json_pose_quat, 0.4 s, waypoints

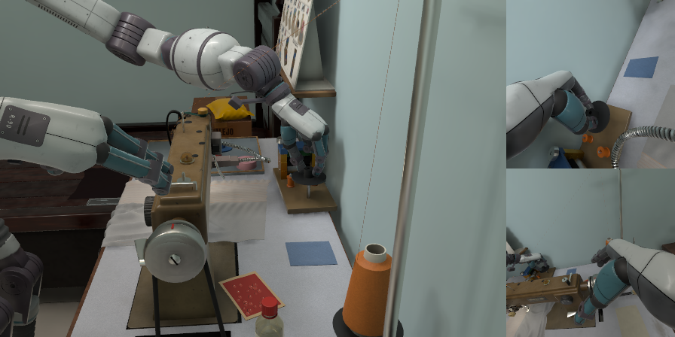R 552 -452 306, 12 70 -71, 98 -18 0, 119, tips 21 -14 152, 30 130 154, 6 130 155. L 845 17 95, 14 11 -98, -84 54 -6, 6, tips 21 -39 153, 24 -76 155, 9 -55 80. Base. Camera 751 -984 547, -3 91 -41, 100 3 -2
{"right": {"position": [0.552, -0.452, 0.306], "rotation": [0.246, -0.709, -0.592, -0.293], "gripper": 0.119, "thumb": [0.021, -0.014, 0.152], "index": [0.030, 0.130, 0.154], "middle": [0.006, 0.130, 0.155]}, "left": {"position": [0.845, 0.017, 0.095], "rotation": [0.089, -0.477, 0.874, 0.013], "gripper": 0.006, "thumb": [0.021, -0.039, 0.153], "index": [0.024, -0.076, 0.155], "middle": [0.009, -0.055, 0.080]}, "base": [0.000, 0.000, 0.000]}

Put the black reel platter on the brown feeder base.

{"right": {"thumb": [0.021, -0.013, 0.152]}, "left": {"position": [0.845, 0.017, 0.086], "rotation": [0.090, -0.477, 0.874, 0.010], "gripper": 0.000, "thumb": [0.023, -0.054, 0.149], "index": [0.026, -0.062, 0.150], "middle": [0.009, -0.055, 0.079]}}
